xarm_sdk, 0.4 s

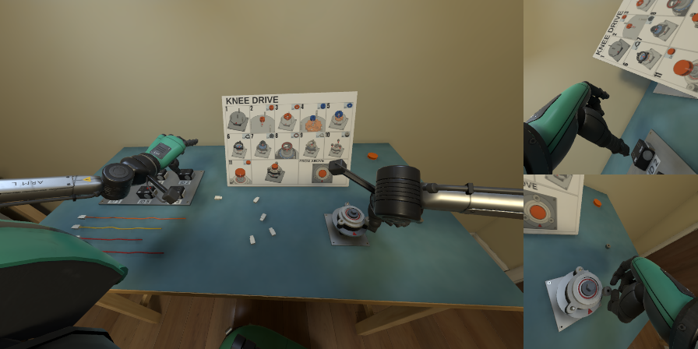R 446 -116 65, -1 0 -100, 86 -51 0, 0, tips 11 40 101, 18 62 108, 6 43 69, -10 40 61, -22 40 55. L 459 433 133, 63 33 -70, -77 24 -59, 69, tips 15 12 123, 15 -101 125, 7 -43 75, -10 -40 66, -21 -39 60. Base. Head 22 36. Camera 136 30 452, 67 30 -68, 37 -93 -5
right.set_servo_cartesian([445.5, -116.2, 65.2, -179.8, 0.3, 59.1])
right.set_gripper_position(0)
right.move_thumb(10.8, 39.7, 101.2)
right.move_index(17.9, 61.6, 107.8)
right.move_middle(6.3, 43.0, 68.9)
right.move_ring(-10.0, 40.1, 61.0)
right.move_little(-21.9, 40.0, 54.8)
left.set_servo_cartesian([459.5, 433.4, 132.7, -140.2, 23.7, -88.5])
left.set_gripper_position(614)
left.move_thumb(15.2, 12.1, 123.0)
left.move_index(15.0, -101.1, 125.1)
left.move_middle(6.6, -43.3, 74.6)
left.move_ring(-9.7, -40.1, 66.2)
left.move_little(-21.2, -39.4, 60.0)
base.move(0.0, 0.0, 0.0)
head.move(22.0, 35.9)

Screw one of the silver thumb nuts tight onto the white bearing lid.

right.set_servo_cartesian([444.5, -107.3, 65.1, -179.9, 0.4, 60.1])
right.set_gripper_position(190)
right.move_thumb(23.2, 17.3, 108.2)
right.move_index(17.9, 64.6, 107.9)
right.move_middle(6.3, 43.0, 73.8)
right.move_ring(-9.9, 40.3, 63.5)
right.move_little(-21.3, 39.1, 58.8)
left.set_servo_cartesian([459.3, 435.6, 131.7, -140.2, 23.6, -88.5])
left.set_gripper_position(617)
left.move_thumb(15.2, 12.4, 123.4)
left.move_index(15.0, -105.2, 124.2)
left.move_middle(6.6, -43.3, 74.7)
left.move_ring(-9.7, -40.1, 65.5)
left.move_little(-21.0, -39.4, 60.0)
base.move(-0.2, 0.5, 0.1)
